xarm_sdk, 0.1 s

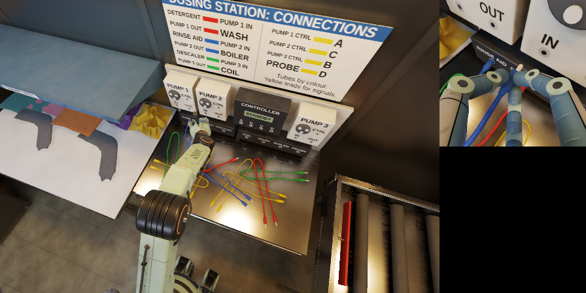R 701 194 1077, 71 47 -52, 32 -88 -36, 10, tips 0 -14 147, 8 5 145, -11 10 147. Base. Camera 199 -141 1909, 44 20 -88, 38 -93 -2
arm.set_servo_cartesian([701.3, 194.1, 1077.3, -145.5, -50.8, -8.1])
arm.set_gripper_position(59)
arm.move_thumb(0.0, -14.5, 146.7)
arm.move_index(8.2, 4.7, 145.0)
arm.move_middle(-11.3, 9.9, 146.7)
base.move(0.0, 0.0, 0.0)

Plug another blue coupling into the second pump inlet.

arm.set_servo_cartesian([712.2, 185.0, 1082.3, -136.0, -52.4, -17.6])
arm.set_gripper_position(0)
arm.move_thumb(0.0, -11.5, 145.7)
arm.move_index(7.1, 4.7, 144.0)
arm.move_middle(-7.7, 4.0, 144.4)
base.move(-0.1, 0.0, 0.0)
